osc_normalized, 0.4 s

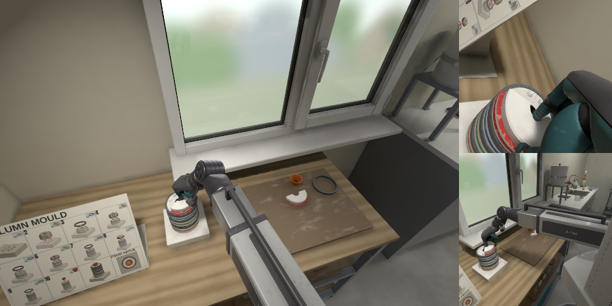R 413 544 202, 2 -1 -100, 10 99 -1, 12, tips 15 23 122, 15 67 123, 7 32 71, -8 29 64, -17 31 56. Base. Camera 29 206 883, 68 29 -68, 40 -92 0

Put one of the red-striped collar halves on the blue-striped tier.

[-0.001, 0.000, -0.002, 0.000, 0.000, 0.000, 0.46, -0.002, -0.111, 0.014, -0.007, 0.122, 0.011, 0.001, 0.004, 0.029, 0.000, 0.000, 0.040, -0.003, -0.003, 0.018, 0.000, 0.000, 0.000]
